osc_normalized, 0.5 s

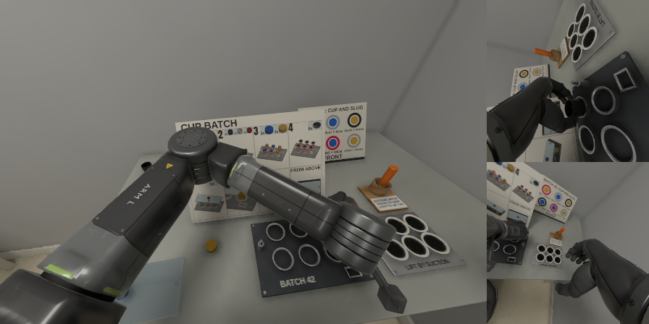R 300 -303 303, 0 0 -100, 100 0 0, 60, tips 15 10 124, 21 85 126, 4 85 125, -12 85 122, -27 83 111. L 433 -100 53, 36 35 -87, -69 72 0, 34, tips 15 -21 124, 24 -70 126, 6 -70 125, -10 -42 56, -22 -42 51. Base. Camera 156 24 461, 72 25 -65, 29 -96 -5

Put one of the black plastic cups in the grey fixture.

[0.000, 0.000, 0.000, 0.000, 0.000, 0.000, -0.26, 0.000, 0.000, 0.000, 0.000, 0.000, 0.000, 0.000, 0.000, 0.000, 0.000, 0.000, 0.000, 0.000, 0.000, 0.000, 0.008, -0.001, -0.081, -0.071, 0.051, 0.000, 0.64, 0.013, -0.114, -0.043, -0.005, 0.065, -0.024, 0.000, 0.044, -0.019, 0.000, 0.000, 0.000, 0.000, 0.000, 0.000, 0.000, 0.000, 0.000]
